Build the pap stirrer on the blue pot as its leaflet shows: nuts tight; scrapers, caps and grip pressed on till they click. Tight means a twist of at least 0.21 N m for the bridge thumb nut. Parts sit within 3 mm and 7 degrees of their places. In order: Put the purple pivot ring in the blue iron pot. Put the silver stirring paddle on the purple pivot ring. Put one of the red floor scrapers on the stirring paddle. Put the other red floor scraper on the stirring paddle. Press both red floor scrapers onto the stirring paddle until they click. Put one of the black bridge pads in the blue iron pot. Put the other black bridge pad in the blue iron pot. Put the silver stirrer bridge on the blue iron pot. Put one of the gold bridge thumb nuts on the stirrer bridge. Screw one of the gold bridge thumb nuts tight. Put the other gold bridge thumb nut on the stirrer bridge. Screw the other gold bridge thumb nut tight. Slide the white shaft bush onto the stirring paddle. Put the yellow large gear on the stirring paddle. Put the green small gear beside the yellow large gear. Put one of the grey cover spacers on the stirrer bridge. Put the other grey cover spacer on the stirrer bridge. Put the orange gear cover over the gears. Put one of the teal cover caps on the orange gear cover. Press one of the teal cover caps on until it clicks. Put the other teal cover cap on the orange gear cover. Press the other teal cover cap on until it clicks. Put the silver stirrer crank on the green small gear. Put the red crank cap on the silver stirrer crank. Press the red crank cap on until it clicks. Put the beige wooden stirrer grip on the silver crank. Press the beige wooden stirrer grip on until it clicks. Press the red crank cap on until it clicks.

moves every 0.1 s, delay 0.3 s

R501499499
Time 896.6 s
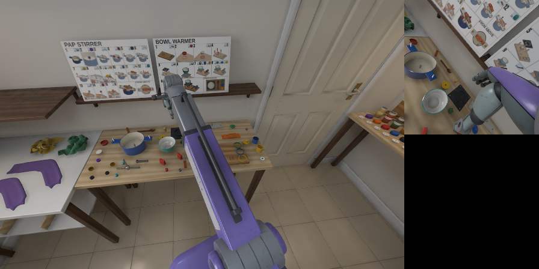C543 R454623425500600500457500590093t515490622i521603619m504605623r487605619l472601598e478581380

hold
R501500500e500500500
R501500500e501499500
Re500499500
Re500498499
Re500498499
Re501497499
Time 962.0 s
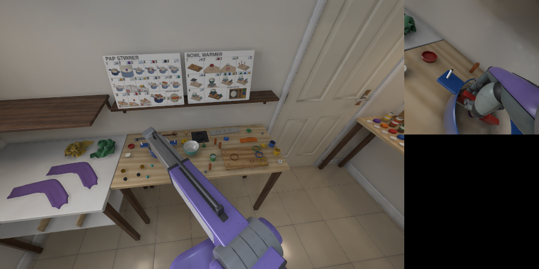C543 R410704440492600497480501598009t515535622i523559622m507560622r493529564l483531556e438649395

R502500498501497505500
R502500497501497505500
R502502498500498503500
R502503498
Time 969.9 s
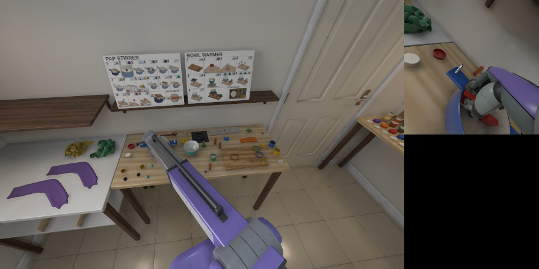C543 R410705437498600504466496594009t515535622i524559622m506560623r492529564l483531556e439651391

R502501500
R502501499500500501500
R502501499
hold
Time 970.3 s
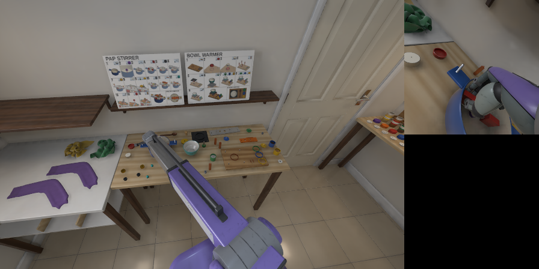C543 R410705437498600504466496594009t515535622i524559622m506560623r492529564l483531556e438651391

R501499500
hold
hold
R502500500499500501500
R503502500
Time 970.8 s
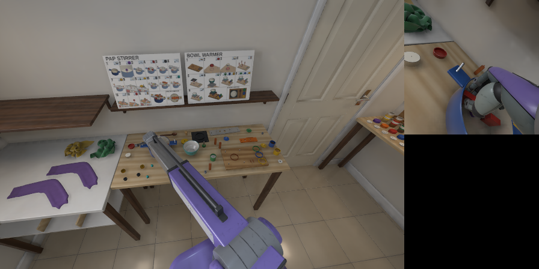C543 R410706437497600504466495594009t515535622i524559622m506560623r492529564l483531556e439652391

R503503500500502502500
R502502501500503502500
R501502502500505501500
R501501503500508501500
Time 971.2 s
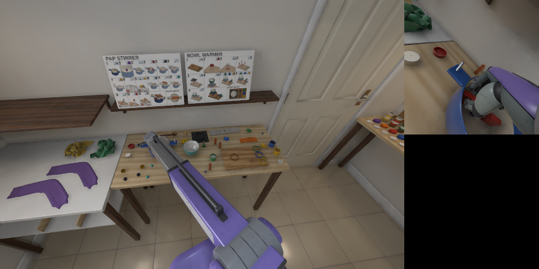C543 R411707438496600503466496594009t515535622i524559622m506560623r492529564l483531556e439653391

R501500503500509501500
R501500503500509500500
R501501503500508500500
R501501502500506500500
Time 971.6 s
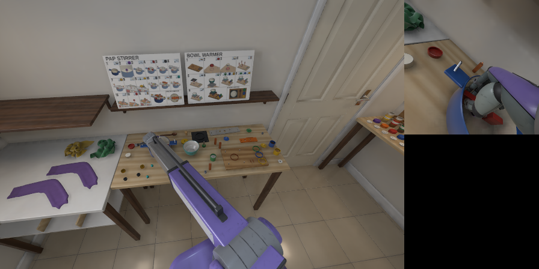C543 R410708439495600504475495597009t515535622i524559622m506560623r492529564l483531556e439654391

R502501501500504500500
R502501500
hold
hold
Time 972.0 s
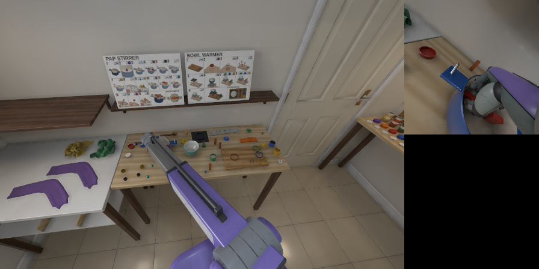C543 R410709440495600504485496599009t515535622i524559622m506560623r492529564l483531556e436654392

R501501500
hold
hold
R501501500
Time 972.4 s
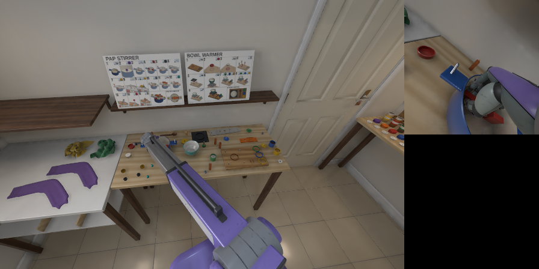C543 R410709440496600504486496599009t515535622i524559622m506560623r493529564l484531556e435655392

hold
hold
hold
R502500499500500501500
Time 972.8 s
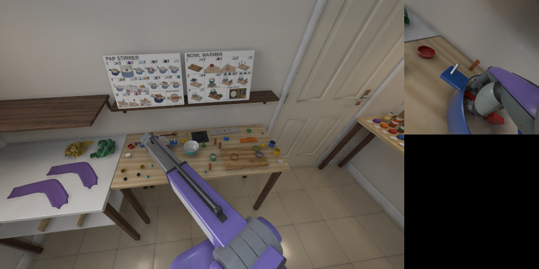C543 R410709440496600504486496599009t515535622i524559622m506560623r493529564l484531556e435655392

Rt500506498i499497499m500497498r500500499
Rt501500500i500501500m500499500r500500499l499500500
Rt500499500m500501500r499500500l499500500
Rr499500500l501500500
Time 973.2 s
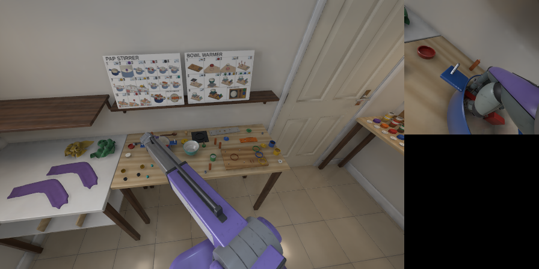C543 R410709440496600504486496599009t515535622i524559622m506560623r493529564l484531556e435655392

Rt500499500i500501500m500501500r500500501l501500500
Rm500502500r501500500
Rt500497500i500503500m500503500
Rr500500499l500500501
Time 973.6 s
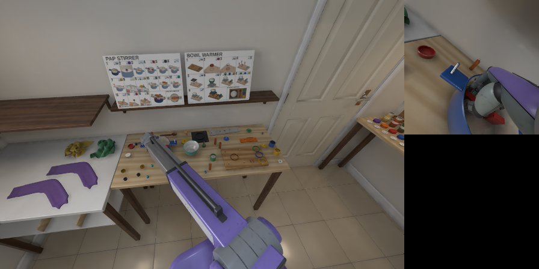C543 R410709440496600504486496599013t515533622i524560622m506561623r492529564l483532556e435655392

Ri500501500
Ri500499500
R501492500i500498500
R501481500
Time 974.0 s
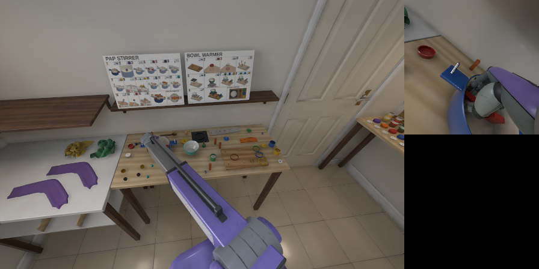C543 R410709440495600504486496599018t515531622i524563622m506564623r493529565l484532556e435655392

R502471497500499500500m500501500r499500500l500500502
R504464492500496500500i500501500m500502500r499501506l499500504
R507469484500491500500i500503501r499501507l499500506
R511482475500485500500r500501504l499500509
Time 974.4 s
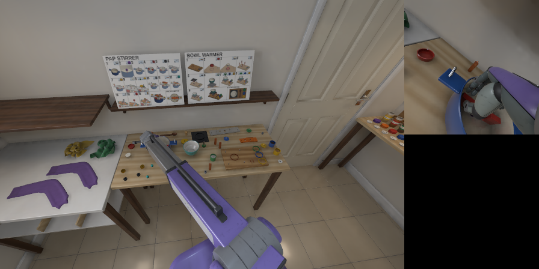C543 R410705440495600504486496599017t515530622i524561622m506564623r493529565l484532556e435652392

R514492470499482500500i500502500r499501507l499501507
R515495469499482500500t500499500i500501500r500501503l500500504
R512496473499484500500r500501503l500501502
R509497479500487499500i500501500r500501503l500501502
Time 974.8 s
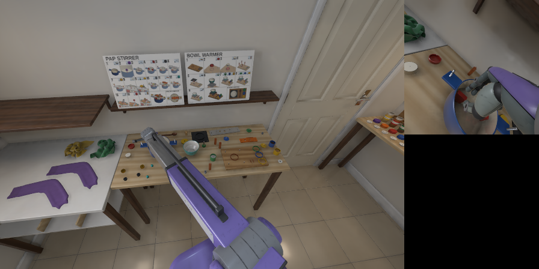C543 R413695432495600503470496595020t515530622i524564623m506566623r492530571l482531564e441642386

R506498487500492500500l500501502
Rl500500504
R502499499
hold
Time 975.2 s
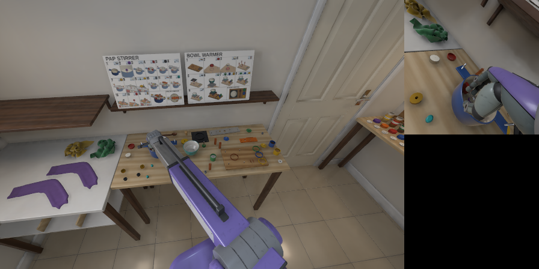C543 R417693422496600502451496587021t514530622i524565623m506566623r492531576l482533567e450641379

hold
B503500500
B513499500
B526498500
B537497500
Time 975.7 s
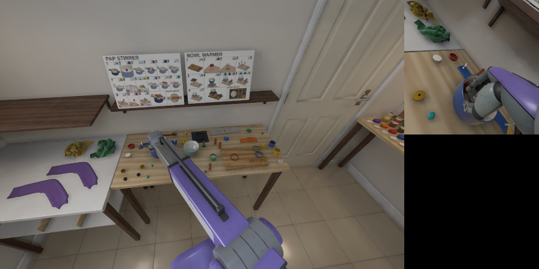C543 R418693421495600502450496586021t514530622i524565623m506566623r491531578l482532570e452641378

B546496500
B552496500
B553496500
B549496500
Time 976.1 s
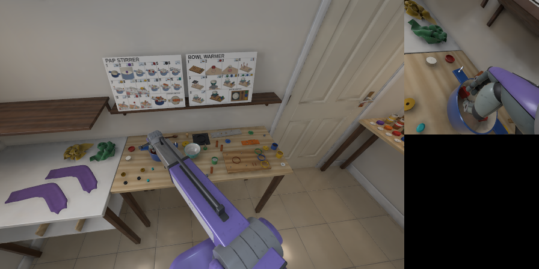C543 R417695426495600502450496587021t514530622i524565623m506566623r491531578l482532570e450643383

B542497500
B531498500
R502497498500500500500 B517499500
hold
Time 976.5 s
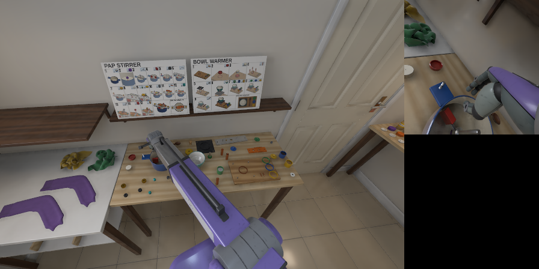C543 R418693423495600501450496587021t514530622i524565623m506566623r491531578l482532570e452640380

hold
hold
R500501501
hold
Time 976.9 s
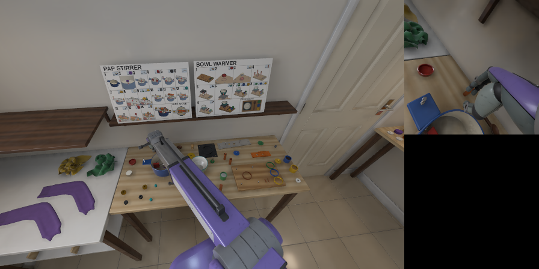C544 R417694420495600501451497587021t514530622i524565623m506566623r491531578l482532570e450641377

hold
hold
R503496498500496500500t501496500i500504500m500503500
R505493496500492500500t501493500i500507500m500507500
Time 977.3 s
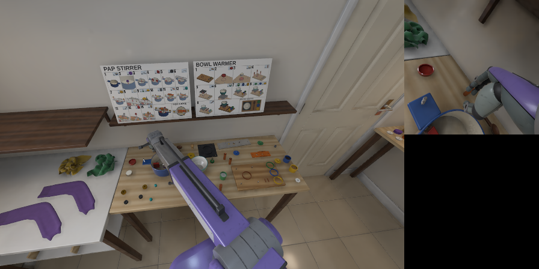C543 R418690423495600501450497586021t514530622i524565623m506566623r491531578l482532570e452637380

R508489493500488500500t500490500i500510500m500510500
R510487491500485499500t500489500i500511500m500511500
R511487491500483499500t500489500i500511500m500511500
R512489491500482500500t500488500i500511500m500511500
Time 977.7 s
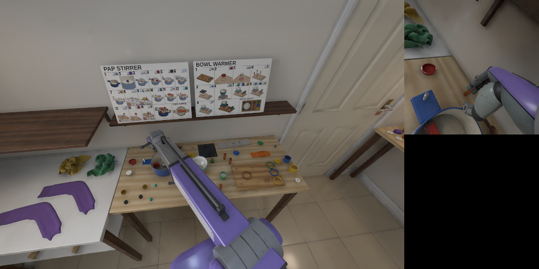C543 R419689422495600501443497582031t515525622i524570623m506570623r491531578l482532570e454636380

R511492491500481500500t500490500i500509500m500509500
R511494491499482499500t500494500
R511496491499482499500
R511498491500482500500
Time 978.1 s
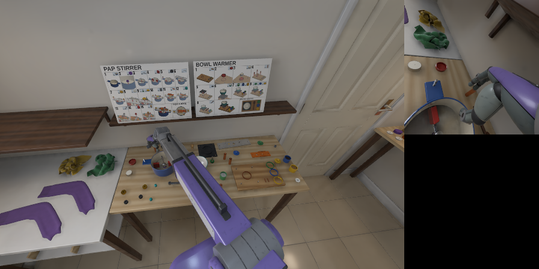C543 R423684418496600500425497566058t515511622i524584623m506584623r491531578l482532570e461632381

R512499491500482500500
R511499491500482499500
R511499491500482499500
R511499491500482499500
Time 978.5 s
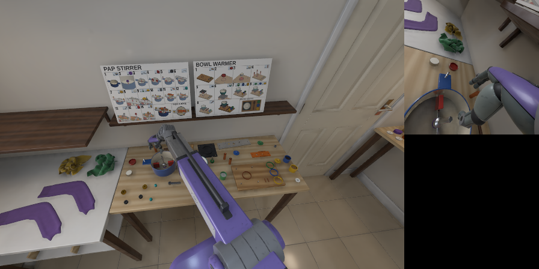C543 R428683414498600500410498543066t515507622i524588623m506588623r491531578l482532570e467631383

R511498490500482499500
R511498491499482499500
R511499491499482500500
R510499492500484500500
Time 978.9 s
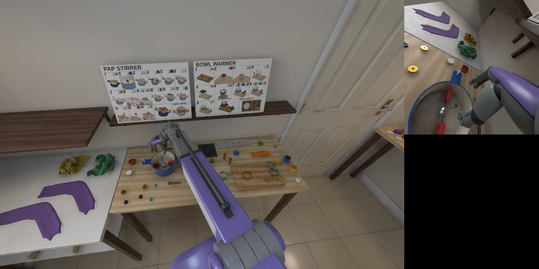C543 R432683411499600500402499518066t515507622i524588623m506588623r491531578l482532570e471631386

R508499493500487499500
R506499495500491499500
R504499498500495500500
hold
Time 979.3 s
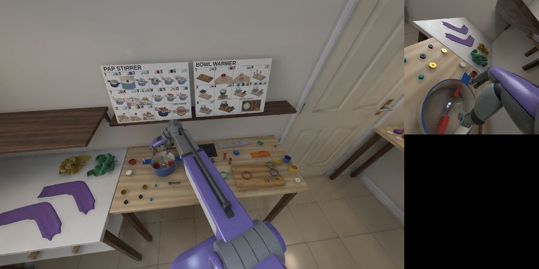C543 R436683407500600500400500494066t515507622i524588623m506588623r491531578l482532570e474630389

hold
hold
hold
R502511499500498500500t500498500i500502500m500502500
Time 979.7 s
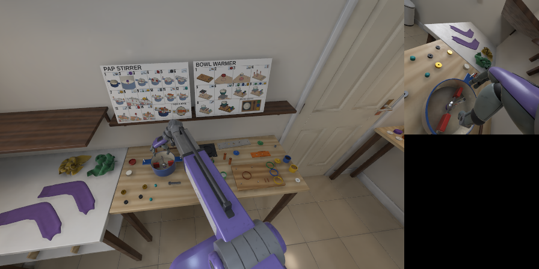C543 R437683406500600500401500487066t515507622i524588623m506588623r491531578l482532570e474630390

R502522499500496500500t500497500i500503500m500503500
R502529500500496500500t500497500
R501532500
R501529500500500500500
R501523499
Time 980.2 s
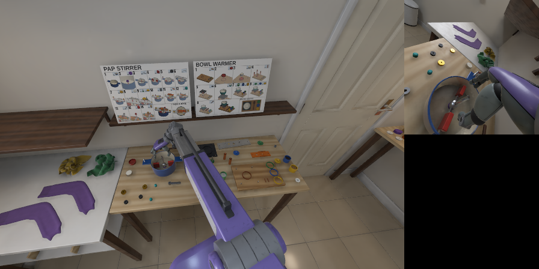C543 R437689406500600500401500484070t515505622i524590623m506590623r491531578l482532570e474634391

R501513499
hold
hold
hold
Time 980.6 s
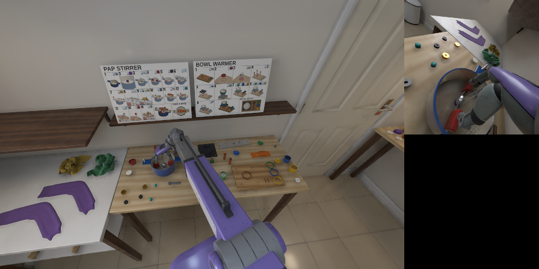C543 R437701406500600500401500483072t515504622i524591623m506591623r491531578l482532570e474644392

R500501500
R500503500
R500503500
R501503500
R501503499
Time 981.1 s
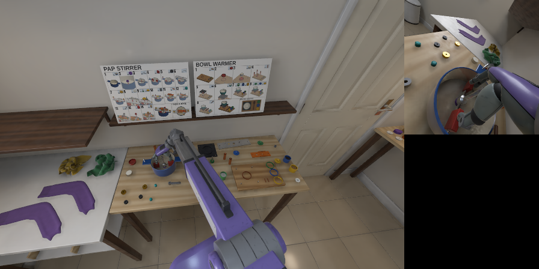C543 R437701406500600500401500483072t515504622i524591623m506591623r491531578l482532570e474646392

R501503499
hold
hold
hold
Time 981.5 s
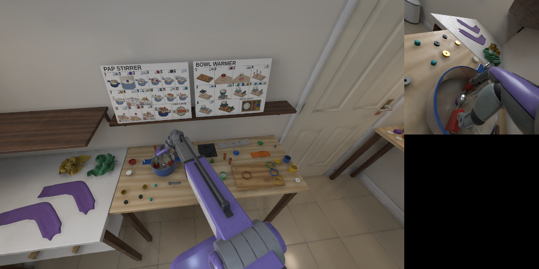C543 R437703407500600500401500483072t515504622i524591623m506591623r491531578l482532570e474647392

Rt500502500i500499500
R502502500t501507500i499497501m500497500r500499499l501500499
R503502500t501514500i499493501m500493500r500499496l501499497
R503502500t501519499i499492501m500490499l502499496
Rt501514499r500499496l502499496
Rt500492500i501505499m500502500r500501503l500501502
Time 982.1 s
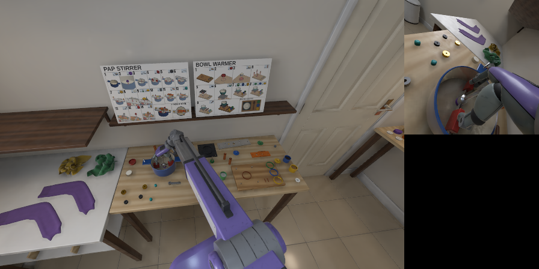C543 R437703407500600500401500483071t515505622i524590623m506591623r491531578l482532570e474647392

R501501500t499486500m500507500r500501503l500501502
Rt499483500i501507499m500508501
Rt499487500i500502500m500506501l500501503
Rt500491500m500505501
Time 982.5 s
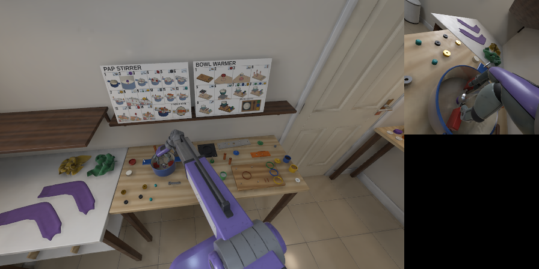C543 R437703407500600500401500483051t516518621i523583624m506583622r492530575l483531566e474647392

hold
Rt500498500
Rt500500499
Rt500502500
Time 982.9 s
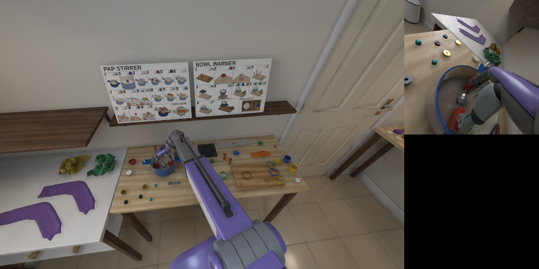C543 R437703407500600500401500483073t515501622i524589623m506589623r492531578l482532570e474647393

Rt500503500
Rt500504500
Rt500504500m501502500
Rt500504500m501501500
Rt500504500
Rt500504500
R500501499
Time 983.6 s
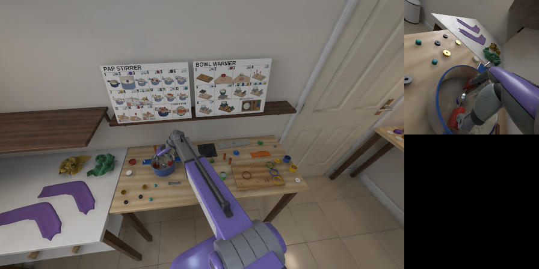C543 R437703407500600500401500483072t515503621i524589623m506591623r492532578l482532570e474647393

R500498499t500503500m499500500
R498496498
R496497498t500500501m500499500
R496499499t500499500m500499500
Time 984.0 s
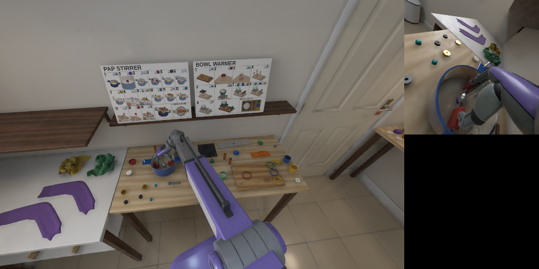C543 R437703407500600500401500483069t515506622i524589623m507590623r492532578l482532570e474647392

R498502500t500498500
R500503500m500499500
R501504499
R501505499
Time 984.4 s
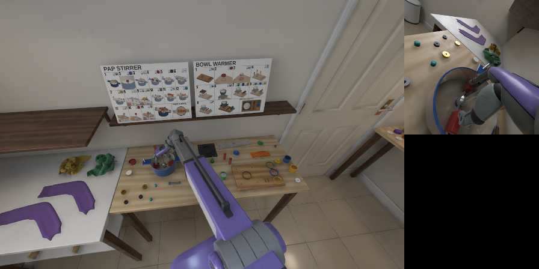C543 R436702406500600500401500483068t515507622i524589623m506590623r492532578l482532570e473646392

R502505500
R503505500
R504505500
R505505500t500499501
